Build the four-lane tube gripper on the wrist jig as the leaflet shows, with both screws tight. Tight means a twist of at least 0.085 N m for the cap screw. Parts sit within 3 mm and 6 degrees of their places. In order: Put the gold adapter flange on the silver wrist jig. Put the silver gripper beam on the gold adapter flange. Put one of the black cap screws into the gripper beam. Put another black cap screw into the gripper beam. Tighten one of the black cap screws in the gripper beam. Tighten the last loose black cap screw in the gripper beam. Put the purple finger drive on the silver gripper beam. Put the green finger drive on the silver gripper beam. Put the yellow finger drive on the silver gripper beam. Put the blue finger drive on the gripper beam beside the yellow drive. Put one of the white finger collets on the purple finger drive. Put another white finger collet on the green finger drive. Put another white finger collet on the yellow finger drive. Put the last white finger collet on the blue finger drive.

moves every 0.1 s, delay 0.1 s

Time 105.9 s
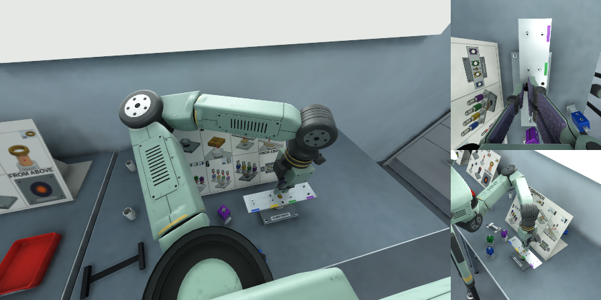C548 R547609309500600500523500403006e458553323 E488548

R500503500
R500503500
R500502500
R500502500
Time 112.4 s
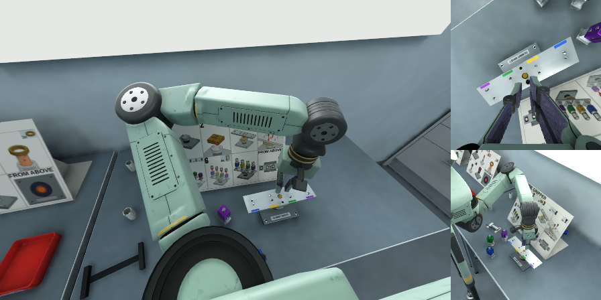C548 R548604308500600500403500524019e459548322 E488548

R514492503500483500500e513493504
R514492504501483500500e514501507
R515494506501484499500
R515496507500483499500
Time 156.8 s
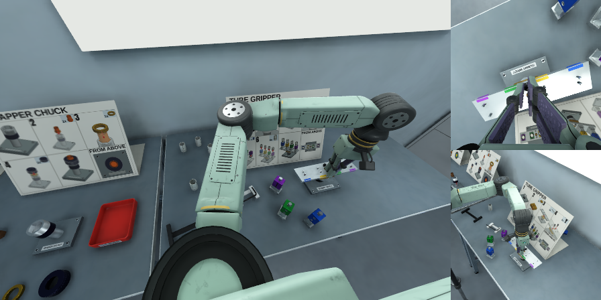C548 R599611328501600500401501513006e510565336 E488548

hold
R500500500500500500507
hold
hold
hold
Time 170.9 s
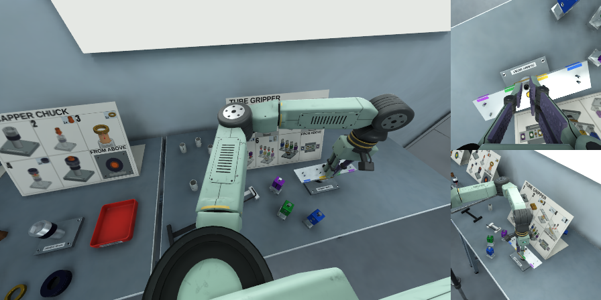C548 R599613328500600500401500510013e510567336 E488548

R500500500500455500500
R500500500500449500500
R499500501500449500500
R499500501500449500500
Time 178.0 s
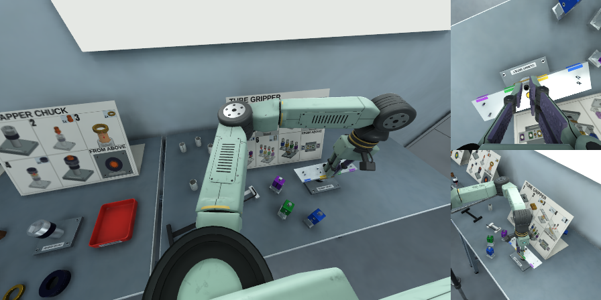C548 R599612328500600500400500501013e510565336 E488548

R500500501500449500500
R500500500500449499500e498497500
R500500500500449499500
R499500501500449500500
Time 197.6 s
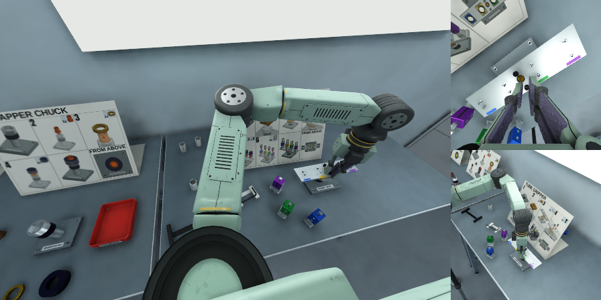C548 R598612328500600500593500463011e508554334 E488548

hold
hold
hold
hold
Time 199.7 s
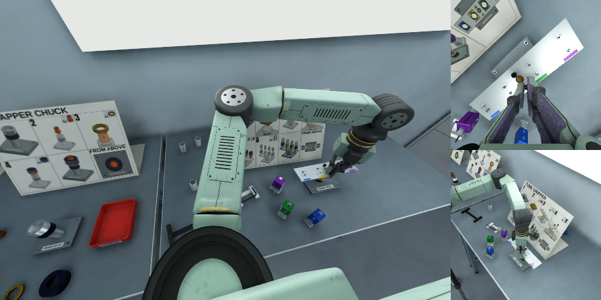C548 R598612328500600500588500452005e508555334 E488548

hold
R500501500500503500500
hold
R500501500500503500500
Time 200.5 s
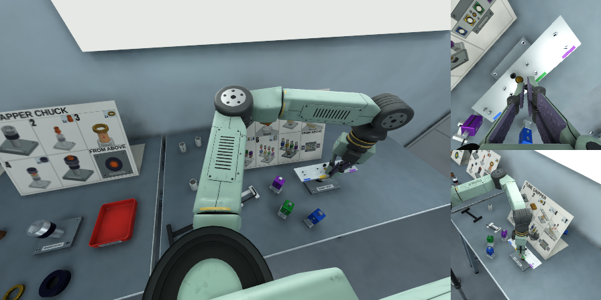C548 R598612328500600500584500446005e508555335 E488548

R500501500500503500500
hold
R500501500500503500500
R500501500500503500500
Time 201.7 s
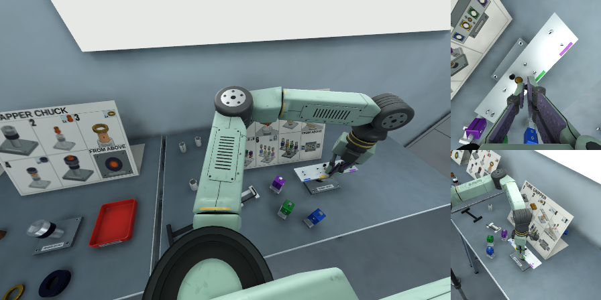C548 R598612328500600500580500440005e508555335 E488548

hold
R500500500500502500500
R500500500500504500500
R500500500500505500500
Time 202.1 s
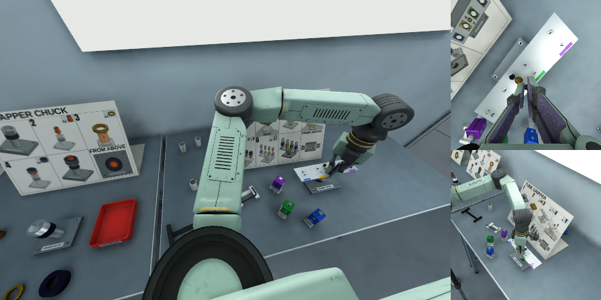C548 R598612328500600500579500439005e508555335 E488548

R500500500500505500500
R500500500500504500500
R500500500500503500500
R500500500500503500500
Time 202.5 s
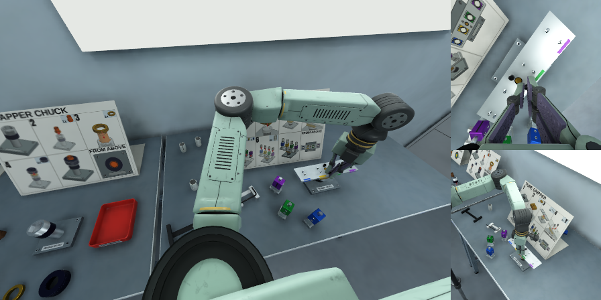C548 R598612328500600500576500435005e508555335 E488548

hold
R500500500500502500500
R500500500500502500500
R500500500500502500500
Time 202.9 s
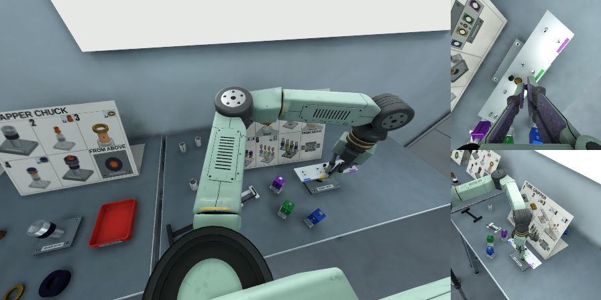C548 R598612328500600500574500433005e508556335 E488548

R500500500500502500500
R500500500500502500500
R500500500500502500500
R500500500500502500500
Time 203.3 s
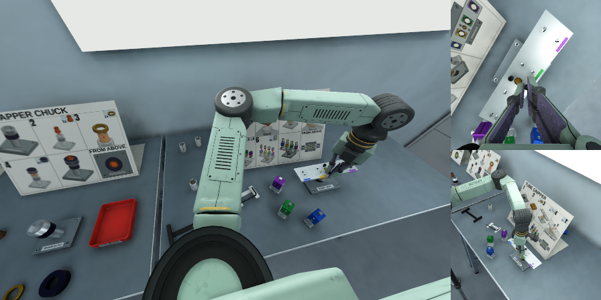C548 R598612328500600500573500432005e508556335 E488548

R500500500500503500500
hold
R500500500500502500500
R500500500500502500500
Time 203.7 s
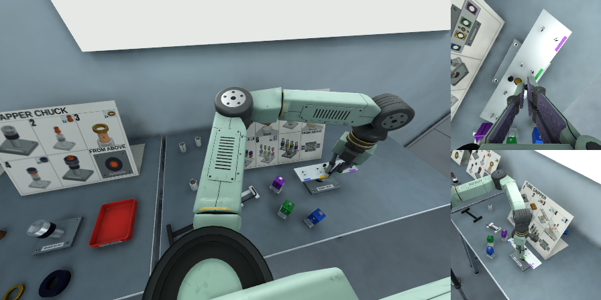C548 R598612328500600500571501430005e508556335 E488548

R500500500500502500500
R500500500500502500500
R500500500499503500500
R500500500499504500500
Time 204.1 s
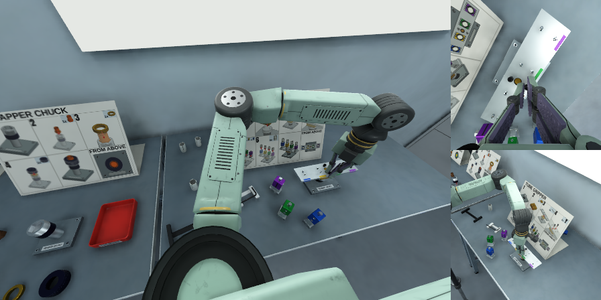C548 R598612328500600501570501428005e508556335 E488548

R500500500500504500500
R500500500500505500500
R500500500500505500500
R500500500500504500500
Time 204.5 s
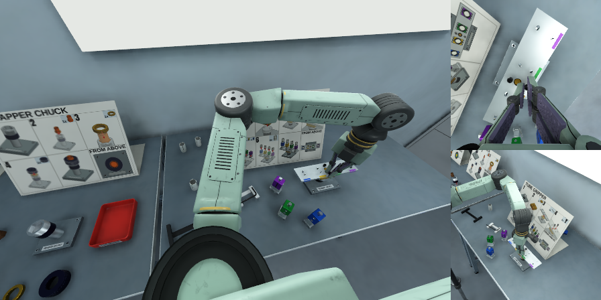C548 R598612328500600500565500424005e508556335 E488548

R500500500500503500500
R500500500500502500500
R500500500500502500500
R500500500500502500500
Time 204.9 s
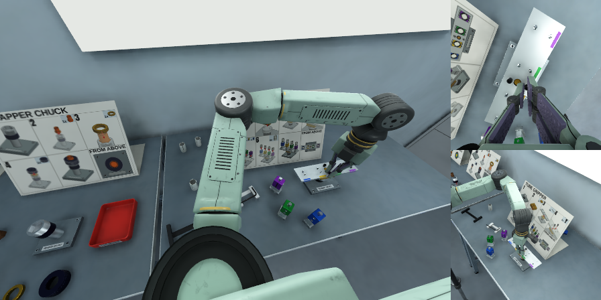C548 R598612328500600500562500422005e508556335 E488548

R500500500500502500500
hold
hold
R500500500500501500514
R500500500500501500510
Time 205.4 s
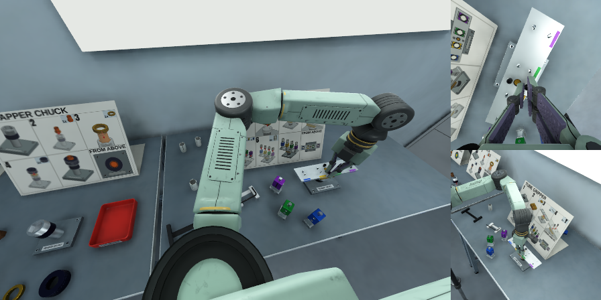C548 R598612328500600500561500421005e508556335 E488548

hold
hold
hold
hold
hold
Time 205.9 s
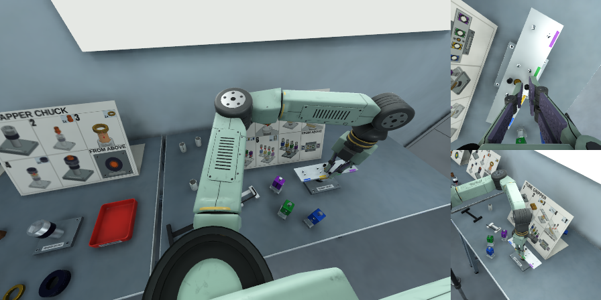C548 R598612328500600500561500421016e508556335 E488548

hold
R500498500
R500493500
R500490500500499500500
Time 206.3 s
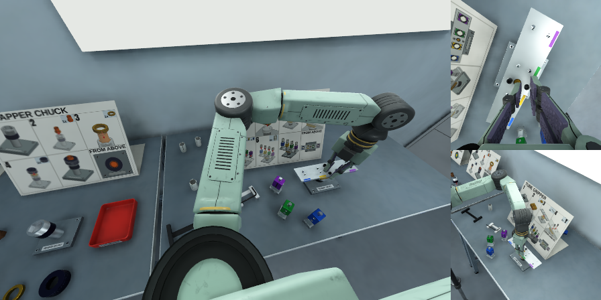C548 R598611328500600500561500421016e508556335 E488548

R500489500500497500500
R500491500500492500500
R500495501500486500500
R499498503500483500500
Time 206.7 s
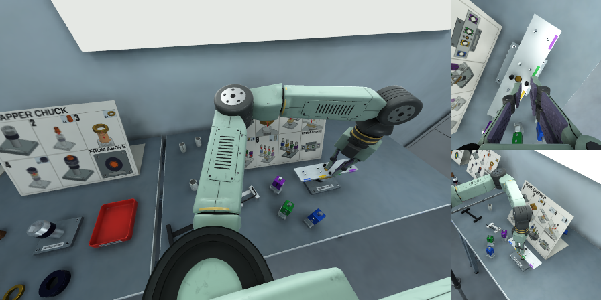C548 R598607328500600500567500426016e508554334 E488548

R499499504500482500500
R499499504500482500500
R499499504500482500500
R499499505500482500500
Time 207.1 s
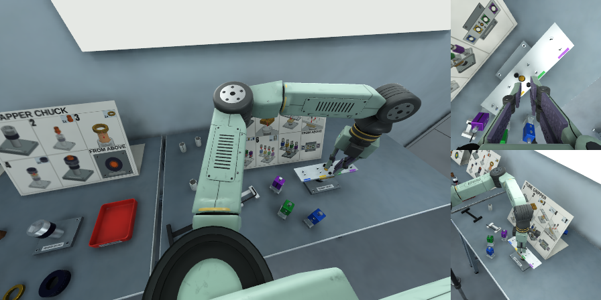C548 R598607329500600500584500446016e507552334 E488548

R499499505500482500500
R499500505500482500500
R500500505500481500500
R500500504500481500500
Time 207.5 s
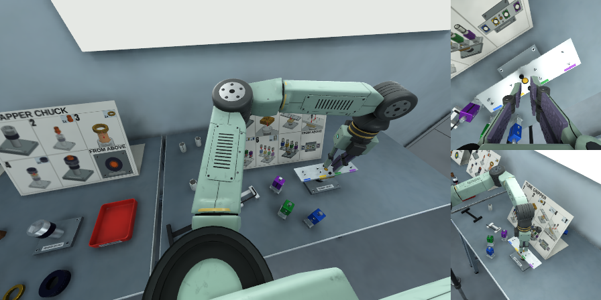C548 R597607332500600500596500471016e507550333 E488548

R499500504500482500500
R499500504500482500500
R499501504500482500500
R499501503500483500500
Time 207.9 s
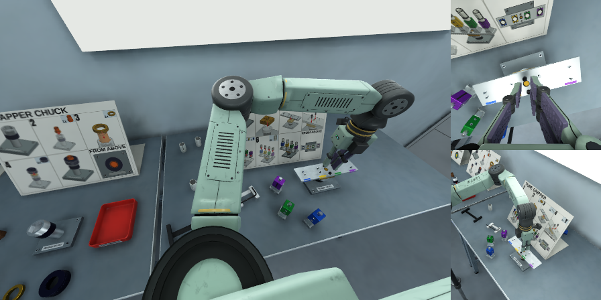C548 R597607333500600500600500498016e507548333 E488548

R499501503500482500500e499501500
R499501503500482500500
R499502504500482500500
R499502503500483500500
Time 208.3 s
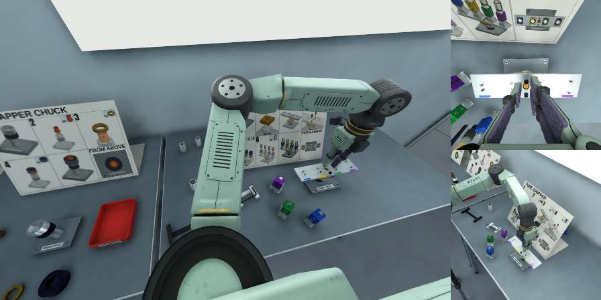C548 R596607335500600500597500524016e506548332 E488548

R499503502500485500500
R500502502500489500500
R500501502500492500500
R500501501500495500500
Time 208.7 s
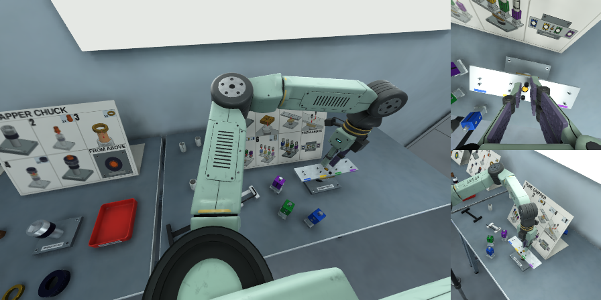C548 R596608336500600500590500543016e506547332 E488548

hold
hold
hold
R500502500
R500504500
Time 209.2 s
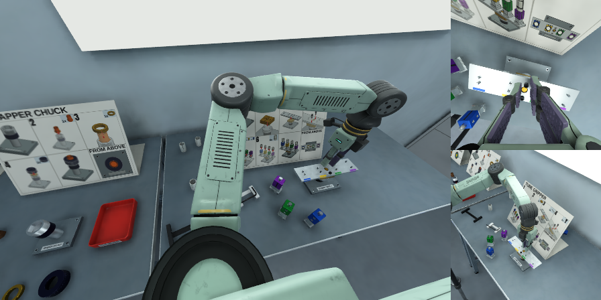C548 R596608336500600500589500546016e506547332 E488548

R500505500
R500505500
R500505499
R500504499
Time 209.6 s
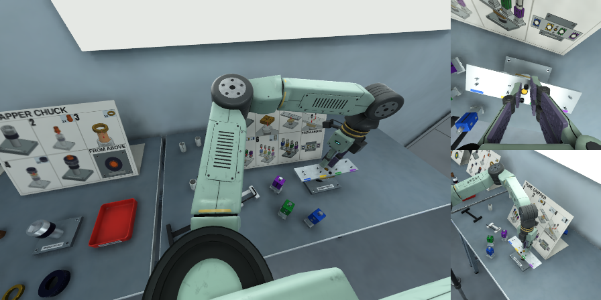C548 R596610336500600500589500546016e506547332 E488548

R500502500
hold
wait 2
R500500500500500500490
hold
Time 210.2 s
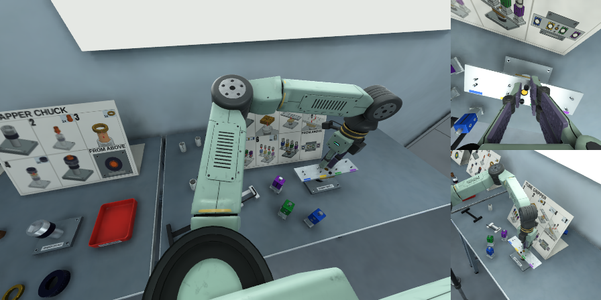C548 R596611336500600500589500546016e506548332 E488548

hold
hold
hold
hold
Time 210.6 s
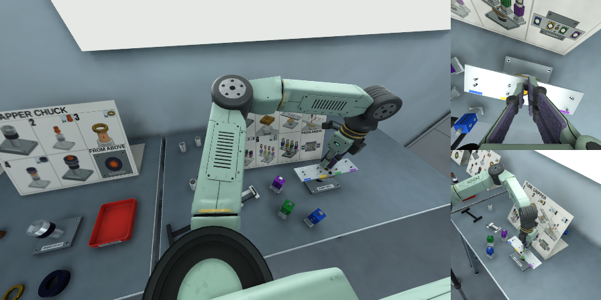C548 R596611336500600500589500546006e506548333 E488548

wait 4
R500500500500521500500
R500500501500542500500
R500500501500550500500
R500500501500551500500
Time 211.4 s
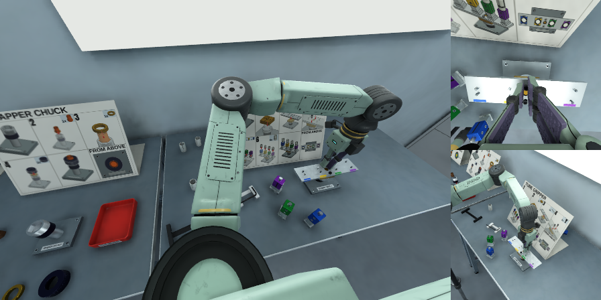C548 R596611336500600500600500508006e506551333 E488548

R500500501500551500500
R500500501500552500500
R501500501500552500500
R501500501500551500500
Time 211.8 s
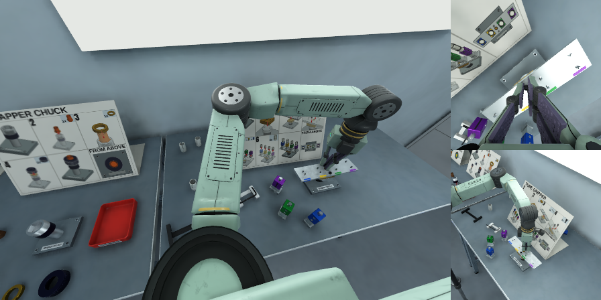C548 R596611336499600500584501446006e506554334 E488548

R501500501500550499500
R501500500500551499500
R500500500500551500500
R500500500500551500500
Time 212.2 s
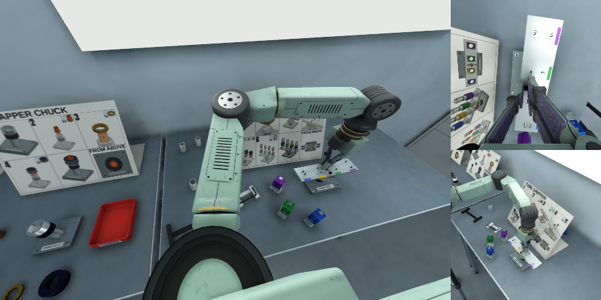C548 R596611336500600500525500403006e506558335 E488548

R501500500500550500500
R501500500500552500500
R501500500500551500500
R501500500500552500500
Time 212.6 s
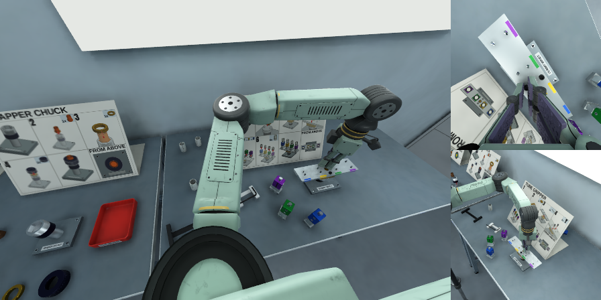C548 R597611336500600500444500417006e507561336 E488548

R500500500500551500500
R500500500500552500500e501510502
R500500500500552500500
R501500499500547500500
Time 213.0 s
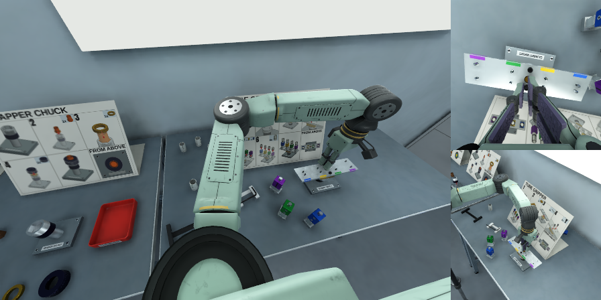C548 R597612336500600500405500469006e507564336 E488548

R501500500500530500500
R500500500500511500500
hold
hold
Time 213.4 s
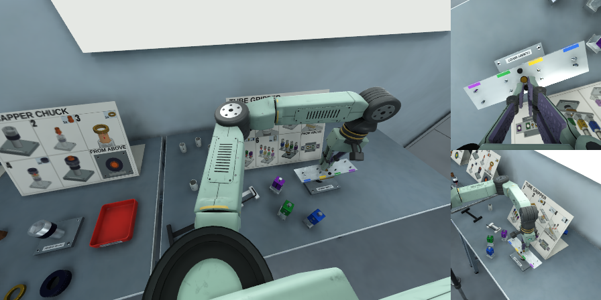C548 R597612336500600500401500514006e508566337 E488548

hold
R500500500500499500505
hold
hold
hold
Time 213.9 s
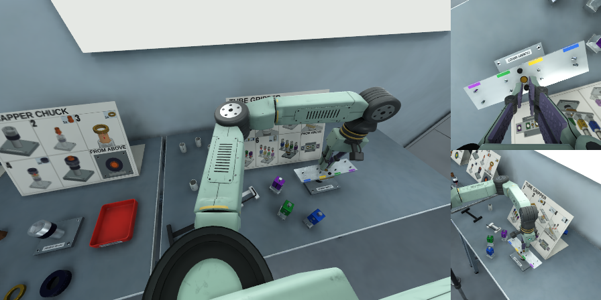C548 R597612336500600500401500513011e508566337 E488548

R500500500500489500500
R500500500500469500500
R500500501500455500500
R500500501500449500500
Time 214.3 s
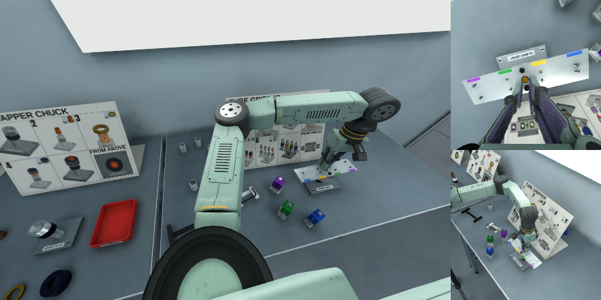C548 R597612336500600500401500484011e508565336 E488548

R500500500500449500500
R500500500500449500500
R500500500500449500500
R499500501500450500500e498497499
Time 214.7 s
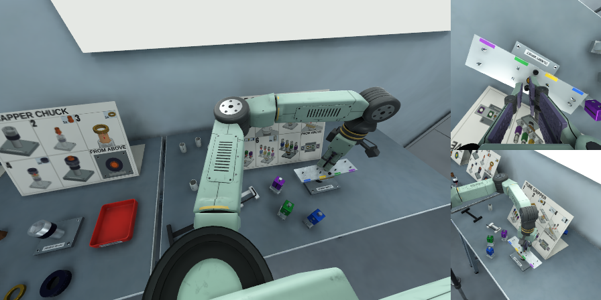C548 R597612336500600500439500421011e507562336 E488548

R499500500500449500500
R499500500500449500500
R499499500500449500500
R499500500500450500500
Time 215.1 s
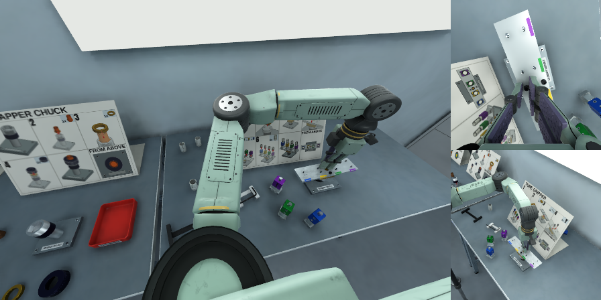C548 R597611336500600500500500400011e507559335 E488548

R500500500500449500500
R500500500500449500500
R499500499500450500500
R499500499500449500500e499493499
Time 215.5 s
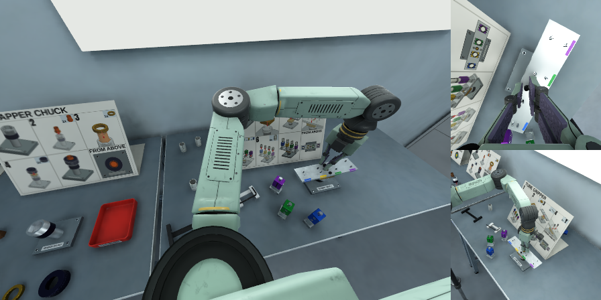C548 R596611336500600500568500427011e506555335 E488548

R499500500500448500500
R500500500500449500500
R500500499500449500500
R500500499500449500500
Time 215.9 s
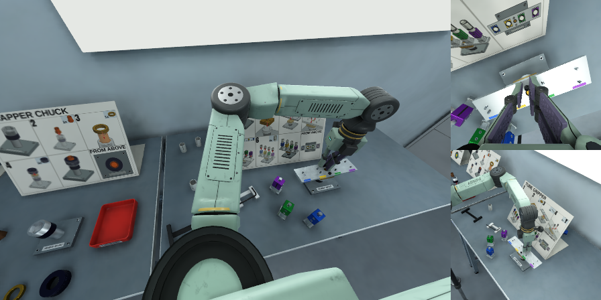C548 R596612336500600500600500492011e506552334 E488548

R500500500500460500500
R500500500500481500500
R500500500500495500500
hold
